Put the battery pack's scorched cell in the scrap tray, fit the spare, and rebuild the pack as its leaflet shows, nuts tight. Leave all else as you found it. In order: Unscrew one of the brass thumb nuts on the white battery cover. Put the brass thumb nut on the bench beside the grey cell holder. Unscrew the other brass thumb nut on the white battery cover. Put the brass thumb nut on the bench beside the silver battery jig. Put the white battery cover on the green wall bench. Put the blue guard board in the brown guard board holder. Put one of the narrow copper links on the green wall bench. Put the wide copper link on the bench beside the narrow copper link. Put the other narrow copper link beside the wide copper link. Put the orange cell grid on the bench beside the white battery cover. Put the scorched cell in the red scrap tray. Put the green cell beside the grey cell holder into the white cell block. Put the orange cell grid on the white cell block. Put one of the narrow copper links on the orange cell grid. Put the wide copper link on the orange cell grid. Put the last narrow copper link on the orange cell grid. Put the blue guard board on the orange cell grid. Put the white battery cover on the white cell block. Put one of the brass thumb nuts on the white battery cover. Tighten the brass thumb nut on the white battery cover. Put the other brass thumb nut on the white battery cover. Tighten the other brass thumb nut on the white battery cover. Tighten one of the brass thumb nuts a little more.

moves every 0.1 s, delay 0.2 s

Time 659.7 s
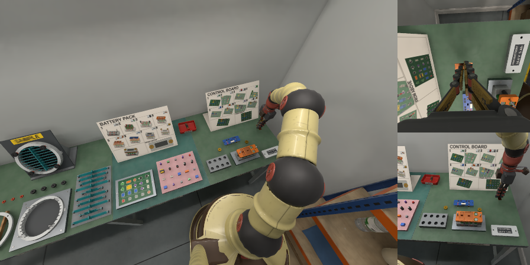C556 R611707407500600501532501405001e581577327

R479484465499501500500
R478485463499501500500
R478487461
R478490460499501501500
R480493457
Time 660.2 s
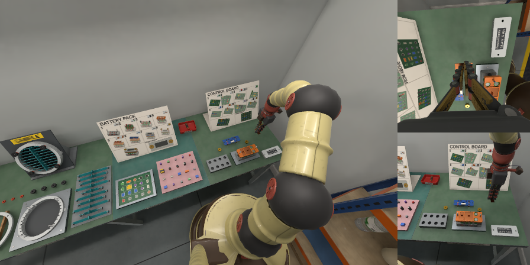C556 R602700391501600501530501405001e574564314

R482496455
R484499455
R486501459
R489504469
R493506480
